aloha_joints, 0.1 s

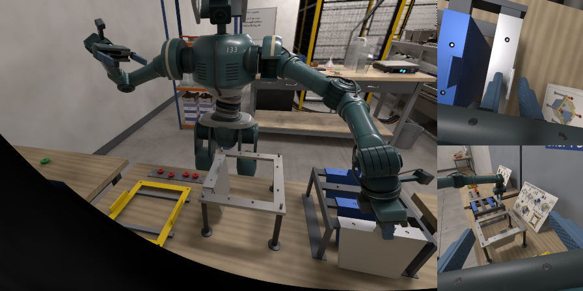R joints -7 67 42 127 -47 65 -41, 344 -249 521, 39 89 -23, 92 -36 15, 110. L joints 71 46 -76 49 -122 83 96, 563 528 171, 0 38 -93, 100 1 0, 24. Torso joints 488. Base. Camera 963 224 613, -83 -23 -52, -25 97 -4
[1.232, 0.807, -1.321, 0.856, -2.136, 1.447, 1.671, 0.22, -0.120, 1.167, 0.738, 2.218, -0.817, 1.139, -0.715, 1.00, 0.488, 0.000, 0.000, 0.000]

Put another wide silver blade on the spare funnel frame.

[1.230, 0.811, -1.320, 0.863, -2.136, 1.448, 1.674, 0.00, -0.120, 1.167, 0.738, 2.218, -0.817, 1.138, -0.715, 1.00, 0.488, 0.000, 0.000, 0.000]
